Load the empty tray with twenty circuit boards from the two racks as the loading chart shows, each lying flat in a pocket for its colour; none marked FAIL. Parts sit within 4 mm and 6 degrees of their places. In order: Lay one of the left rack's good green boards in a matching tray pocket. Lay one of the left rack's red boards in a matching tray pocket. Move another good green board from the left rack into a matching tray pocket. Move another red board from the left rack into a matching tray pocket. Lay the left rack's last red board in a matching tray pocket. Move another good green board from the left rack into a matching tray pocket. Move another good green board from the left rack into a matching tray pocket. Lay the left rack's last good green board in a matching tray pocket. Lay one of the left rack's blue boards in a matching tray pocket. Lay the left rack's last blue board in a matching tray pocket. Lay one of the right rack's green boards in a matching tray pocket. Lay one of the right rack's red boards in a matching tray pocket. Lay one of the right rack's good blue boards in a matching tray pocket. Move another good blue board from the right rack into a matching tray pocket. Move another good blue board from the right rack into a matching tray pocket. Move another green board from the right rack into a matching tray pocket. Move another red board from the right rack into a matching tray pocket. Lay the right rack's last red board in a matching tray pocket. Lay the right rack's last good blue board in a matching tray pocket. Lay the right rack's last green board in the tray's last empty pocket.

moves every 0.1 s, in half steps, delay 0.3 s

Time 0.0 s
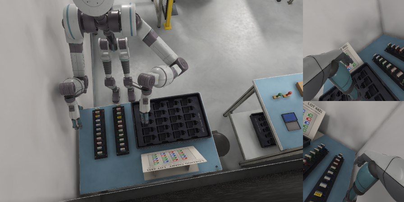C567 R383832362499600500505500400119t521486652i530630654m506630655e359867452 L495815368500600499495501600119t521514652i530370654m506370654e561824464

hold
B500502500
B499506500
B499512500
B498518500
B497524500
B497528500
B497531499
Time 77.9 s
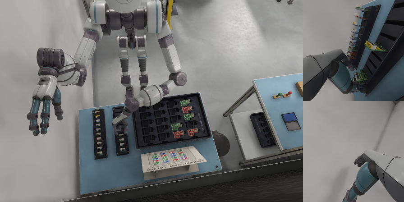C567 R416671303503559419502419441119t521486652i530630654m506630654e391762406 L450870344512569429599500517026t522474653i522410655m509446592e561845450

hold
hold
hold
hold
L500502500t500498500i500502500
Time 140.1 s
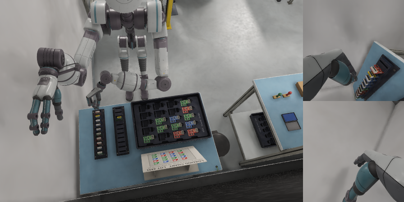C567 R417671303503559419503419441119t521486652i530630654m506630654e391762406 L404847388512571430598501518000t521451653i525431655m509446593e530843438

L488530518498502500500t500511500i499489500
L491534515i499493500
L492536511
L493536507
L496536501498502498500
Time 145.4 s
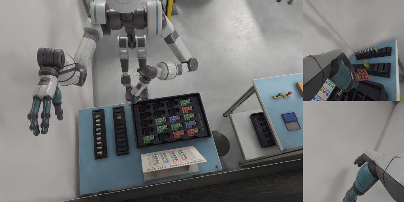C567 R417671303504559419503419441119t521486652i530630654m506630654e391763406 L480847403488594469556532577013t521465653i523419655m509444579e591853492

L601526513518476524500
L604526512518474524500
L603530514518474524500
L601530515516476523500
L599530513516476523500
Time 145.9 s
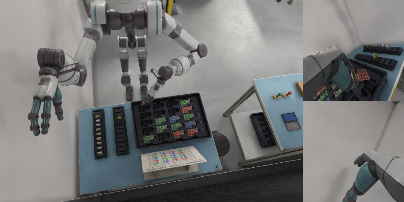C567 R417671303504559419503419441119t521486652i530630654m506630654e391763406 L507852407472594480530528591013t521465653i523419655m509444579e611841518

L599532513518476524500
L601534513518476524500e519450569
L601534515518476524500
L599536515516478521500
L597536514513480517500
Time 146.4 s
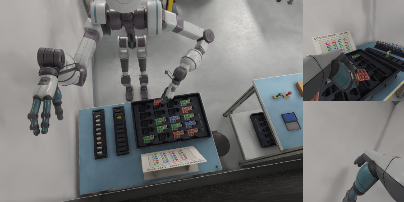C567 R417671303504559419503419441119t521486652i530630654m506630654e391763406 L536861411453587487501515599013t521465653i523419655m509444579e623821544

L583530512510486512500
L563524510505492505500
L540514506
L518508503
L506502501502500500500
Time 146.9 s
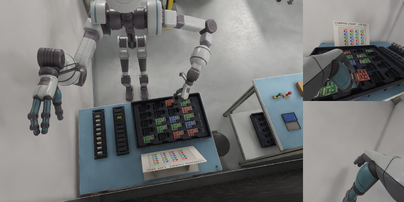C567 R417671303504559419503419441119t521486652i530630654m506630654e391763406 L558868414441580488484502599013t521465653i523419655m509444579e625812554

hold
hold
hold
hold
hold
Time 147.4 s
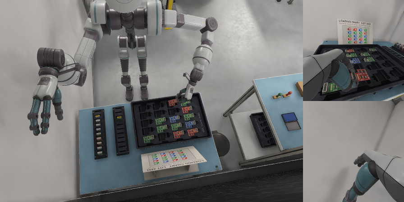C567 R417671303503559419503419441119t521486652i530630654m506630654e391762406 L564870415440579488482501598013t521465653i523419655m509444579e625810556

hold
L496514497500502502500
L494528497502502502500
L491538496502502502500
L489542496502502502500
L491532496502502502500
L496518499
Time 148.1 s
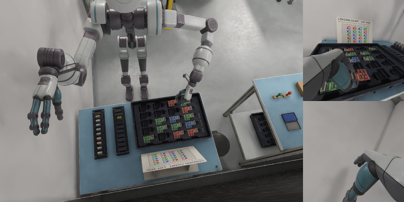C567 R417671303503559419503419441119t521486652i530630654m506630654e391762406 L563874415439579490483500599013t521465653i523419655m509444579e625811554

L498508500
hold
hold
hold
L500502500t502486496i502515496
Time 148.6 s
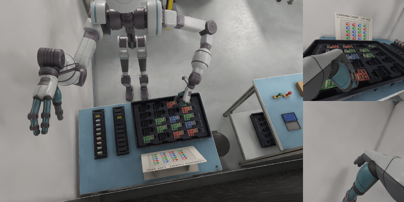C567 R417671303503559419503419441119t521486652i530630654m506630654e391762406 L561880414438578491484499599013t521465653i523419655m509444579e625814552

Lt501495499i501505499
Lt500501500i500499500
L500500498
L501498496t500501500
L501494494i500499500
L501484496t500503500i499497500
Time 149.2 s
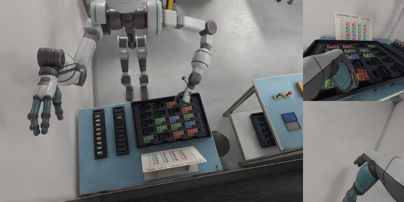C567 R417671303503559419503419441119t521486652i530630654m506630654e391762406 L561880414438578491484499599015t521466653i523418655m509444579e625814552

L498472500t500507500i499493500m500501504
L488450498498502498500m500501508
L475434493495506495500m500502509
L443440487492512488500t501501500m500500508
L414458481487518483500m500500506
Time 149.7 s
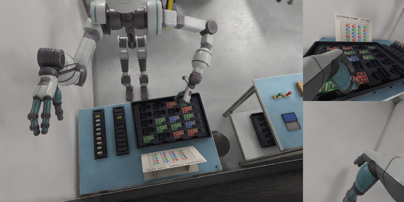C567 R417671303503559419503419441119t521486652i530630654m506630654e391762406 L561876413438578491484499599023t521472653i522412655m509445581e625813551

L401474477484520479500m500500503
L397484476482522476500m500499502
L396490478482524476500
L398492480482524478500
L398494480482524478500
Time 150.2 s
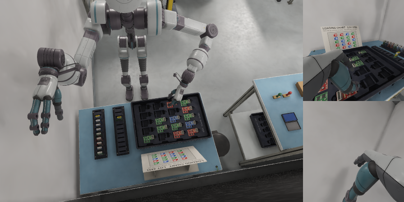C567 R417671303503559419503419441119t521486652i530630654m506630654e391762406 L542864409449586490499511599025t521474653i522410655m509446592e626815543

L398494480482524476500
L398494478482524476500
L398496480482524476500
L398494480482524476500
L398494480482524476500
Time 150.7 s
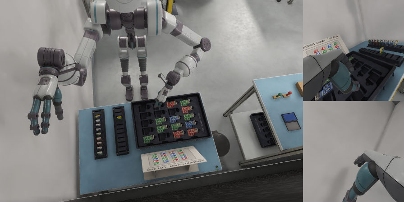C567 R417671303503559419503419441119t521486652i530630654m506630654e391762406 L516863403467593485525524594026t521474653i522410655m509445592e615835525

L398496480482524478500
L397496482482524478500
L399496483482524476500
L399496483482522476500
L400496481482522476500
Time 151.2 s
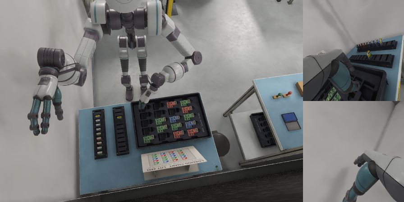C567 R417671303503559419503419441119t521486652i530630654m506630654e391762406 L489862397484595474550530581026t521474653i522410655m509445592e598850504

L400496481482524476500
L399496483482524476500
L399498483482524476500
L399496483482524478500
L399496483482524478500e429492425
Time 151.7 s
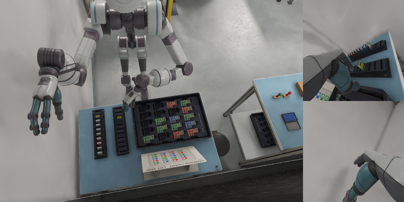C567 R417671303503559419503419441119t521486652i530630654m506630654e391762406 L463861392499592461573528563026t521474653i522410655m509445592e579858483

L399498483482524476500
L402498481482524476500
L402498481484524477500
L402500481484524477500
L400504481482524478500
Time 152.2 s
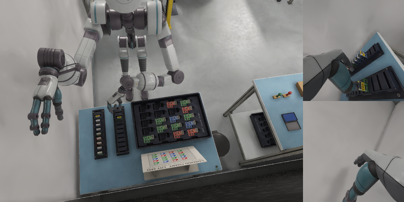C567 R417671303503559419503419441119t521486652i530630654m506630654e391763406 L436860386508583445589518541026t521474653i522410655m509445592e558857463

L403512477484522479500e428472450
L414528471487518483500e434476461
L431542464492512490500
L461554468
L488550475500504500500
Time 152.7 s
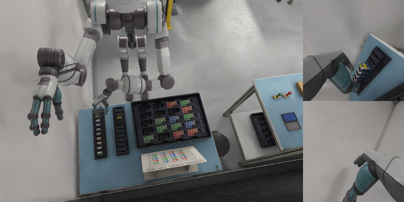C567 R417671303503559419503419441119t521486652i530630654m506630654e391763406 L410861380513571431598502520026t521474653i522410655m509445592e537851447

L505534487
L505516493
L503506496500500502500
hold
hold
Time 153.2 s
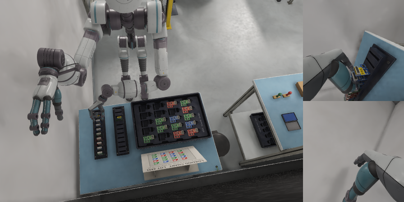C567 R417671303503559419503419441119t521486652i530630654m506630654e391763406 L403872373512569429599499516026t521474653i522410655m509445592e529850445

hold
hold
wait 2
L500502500t500496500i501506500
L502502500t500495500i501507500
L502502498t500495500i501507500
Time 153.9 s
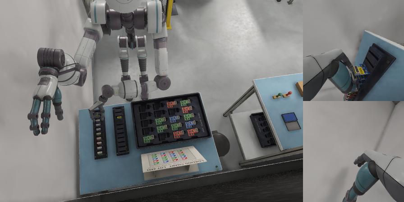C567 R417671303503559419503419441119t521486652i530630654m506630654e391763406 L403872373512569429599500516026t521474653i522410655m509445592e530851445

Lt500496500i501507500
Lt500496500i501507500
Lt500496500i500502500
Lt500494499i501508498m500500499
Lt501487497i502515496m500501496
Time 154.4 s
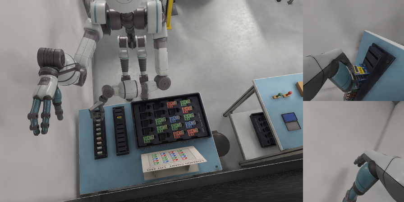C567 R417671303503559419503419441119t521486652i530630654m506630654e391763406 L403873373512569429599500516016t522468653i523419656m509445592e530851445

Lt501482494i503520493
Lt501482495m500500496
L500492500t501481495i503521494m500500496
L502480502m500500496
L500460502m500500496
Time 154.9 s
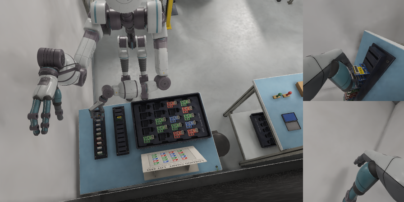C567 R417671303503559419503419441119t521486652i530630654m506630654e391763406 L403873373512569429599500516013t522466653i523421655m509446589e530851445

L500444500
L500422500m500500496
L504408501e497462465
L522404504502496502500m500500497e512464470
L547414509505492507500t503480495m500499498
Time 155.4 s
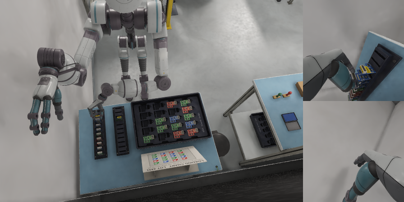C567 R417671303503559419503419441119t521486652i530630654m506630654e391762406 L403863373511569428599500516013t521466653i523421655m509446583e530848443

L575442510510486512500
L595468512515482519500
L605490514518478524500
L605498514518474524500
L603502514518474524500
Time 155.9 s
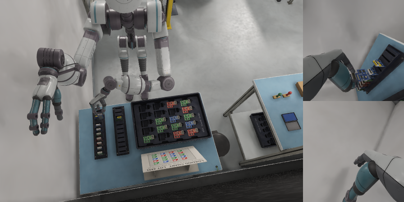C567 R417671303504559419503419441119t521486652i530630654m506630654e391763406 L415843375511573433597506523013t521466653i523421655m509445579e536842438

L601504513518474524500e574524559
L602504511518474524500
L604504512518476524500
L603506514518476524500
L603506514516474523500
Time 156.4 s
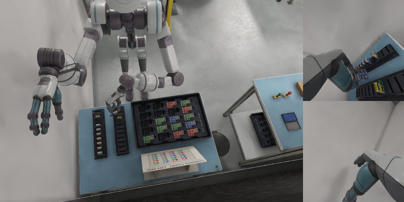C567 R417671303504559419503419441119t521486652i530630654m506630654e391763406 L442842379506585448586522545013t521466653i523421655m509445579e556850453

L601508513516474523500
L601512513518476524500
L603516514518476524500
L604516512518476524500
L604518512518476524500
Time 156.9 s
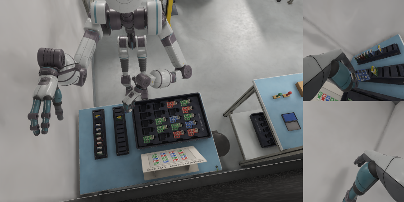C567 R417671303504559419503419441119t521486652i530630654m506630654e391763406 L470844384495592462568531567013t521466653i523421655m509445579e575854472

L601520513518476524500
L601522515518476522500
L601522513516474521500
L601524513516474523500
L601528515518476524500
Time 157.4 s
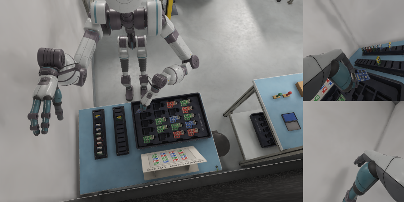C567 R417671303504559419503419441119t521486652i530630654m506630654e391763406 L497849388480595475544531584013t521466653i523421655m509445579e592853494

L601528513518476524500
L601530513518476524500
L601532515518476524500
L599532515516476523500
L599532515516476523500
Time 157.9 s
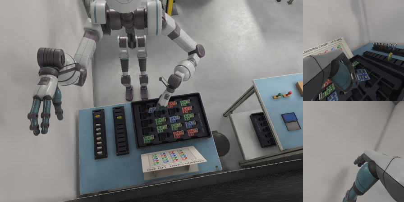C567 R417671303504559419503419441119t521486652i530630654m506630654e391763406 L523855392464592484517523596013t521466653i523421655m509445579e605846517

L599534515518476524500
L599534515516478521500
L597536514515480519500
L583530514510486512500
L563524510505492505500
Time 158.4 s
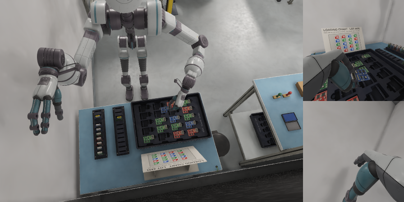C567 R417671303504559419503419441119t521486652i530630654m506630654e391763406 L549864396446583488492509599013t521466653i523421655m509445579e612839535

L540514506t504481495
L518508503
L506502501
hold
hold
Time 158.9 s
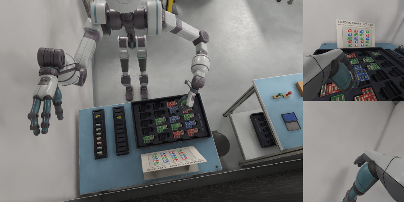C567 R417671303503559419503419441119t521486652i530630654m506630654e391763406 L566870399441580488483502598013t522466653i523421655m509445579e614835544

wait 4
L498508498500502500500
L497516495502504502500
L495528495502508502500
L493538495502510502500
L493536497
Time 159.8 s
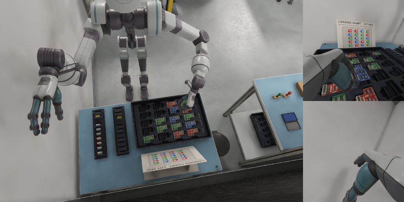C567 R417671303503559419503419441119t521486652i530630654m506630654e391762406 L566870399441580489483502599014t522467653i523421655m509445579e614835544

L493526497
L494516499
L498508502
L500504502
L500502500
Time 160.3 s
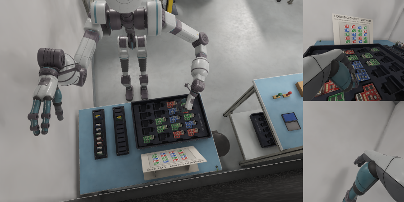C567 R417671303503559419503419441119t521486652i530630654m506630654e391763406 L564878398439579493489500599014t522467653i523421655m509445579e613838541

hold
hold
Lt501485496i502516495
L500502500t501495499i501505499
Lt500501500i500499500
hold
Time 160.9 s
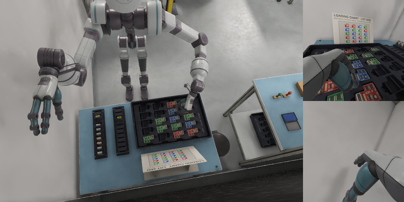C567 R417671303503559419503419441119t521486652i530630654m506630654e391763406 L564880398439579493489500599014t522467653i523421655m509445579e612838541

L500496500t500501500
L500492500i500500499
L500484500t500503500i499498500
L498472500t500506500i499492500m500501504
L486448497498502498500t500508500i499490500m500500507
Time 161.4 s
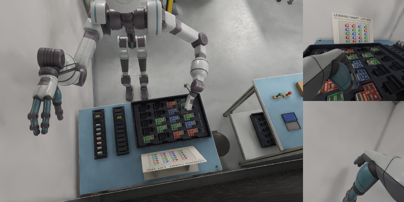C567 R417671303503559419503419441119t521486652i530630654m506630654e391763406 L564880398439579493489500599017t522469653i523419656m509445579e612838541

L469432494495502493500t500505500i499493499m500500507e510488488
L437438490490504486500t500501500i500498499m499500508e500504478
L405458486487506481500t500498500m499501506
L387476482484508477500m500500503
L383488482483508472500m500500503
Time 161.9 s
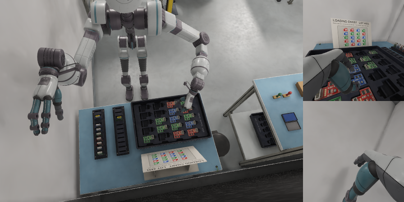C567 R417671303503559419503419441119t521486652i530630654m506630654e391762406 L561869397441580492489502599028t522476653i522410655m509445586e614836540

L383492482483510470500
L383492482483512470500
L383492482483512470500
L381494481485514471500
L381494481485516471500
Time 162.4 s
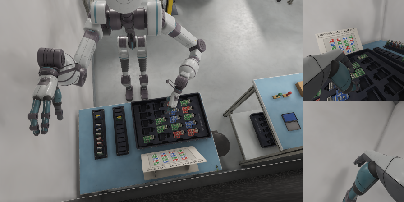C567 R417671303503559419503419441119t521486652i530630654m506630654e391763406 L533863393460590484499517599026t522474653i522410654m508446592e607846527

L383494482485518471500
L385496482488520469500
L387496482488522469500
L389496483487522471500
L393496486489524471500
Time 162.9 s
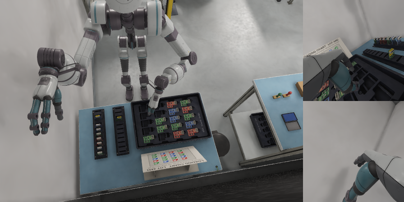C567 R417671303503559419503419441119t521486652i530630654m506630654e391762406 L503862387483595474518529594026t522474653i522410654m508446593e589860506

L395496486489526473500
L399498485489526473500
L403498486490528476500
L405496486490528476500e452484432
L409498487490528476500e454480434
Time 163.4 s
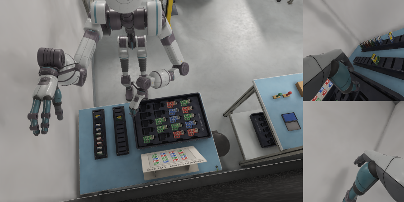C567 R417671303503559419503419441119t521486652i530630654m506630654e391762406 L475861382503594465545530584026t522474653i522410654m508446593e570864484

L411498487490530478500e455480438
L412500489490530480500e458480443
L415498488488530479500
L417496488488532479500
L419498489490532480500
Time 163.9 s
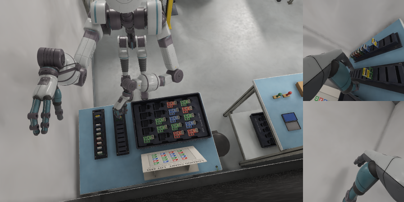C567 R417671303503559419503419441119t521486652i530630654m506630654e391762406 L450860378515588454571523567026t522474653i522410654m508446593e556860466

L421498489490532480500
L421500489489532482500
L421504485487532481500
L420512483489530484500
L421528475490526486500e454472463
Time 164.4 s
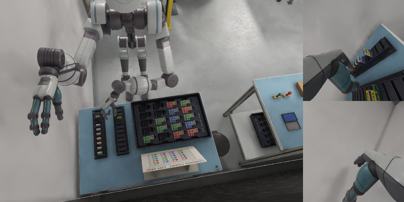C567 R417671303503559419503419441119t521486652i530630654m506630654e391762406 L427859374517578440590512542026t522474653i522410654m508446593e544853451

L429542468492520490500e456480473
L457550469497512495500
L486550475
L503536484
L505518493
